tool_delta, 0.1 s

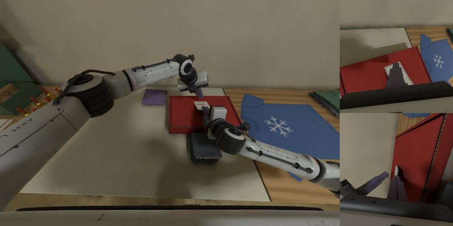R 180 428 385, 0 45 90, -1 90 -45, 0. L 169 413 470, 49 82 29, 87 -44 -22, 0. Base. Head 0 50. Camera 549, 0 77 64, 100 0 0

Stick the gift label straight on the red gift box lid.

R500503500499500500500 L499503505500500500500 B500500500 E500500
